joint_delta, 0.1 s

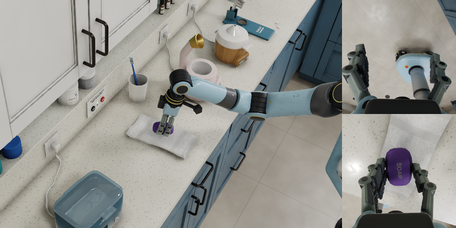R joints 35 37 82 32 -107 14, 532 -509 70, 16 -5 -99, -34 -94 0, 49. L joints 48 0 55 0 -101 0, 615 241 -24, 0 0 -100, 0 -100 0, 104. Torso joints 446. Camera 965 681 1430, -25 -65 -71, -96 27 9

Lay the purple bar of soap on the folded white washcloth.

R468508480506551479495 L500500499500500500500
